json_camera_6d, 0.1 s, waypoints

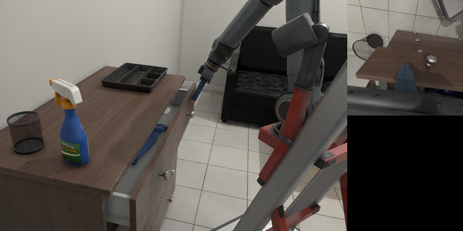R 101 -86 1348, -41 76 50, -25 43 -87, 0. Camera 628, 5 -89 -45
{"arm": {"position": [0.101, -0.086, 1.348], "rotation": [0.878, 0.479, -0.012, -0.248, 0.432, -0.867], "gripper": 0.000}}

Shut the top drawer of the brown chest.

{"arm": {"position": [0.060, -0.097, 1.357], "rotation": [0.846, 0.533, 0.018, -0.257, 0.437, -0.862], "gripper": 0.000}}
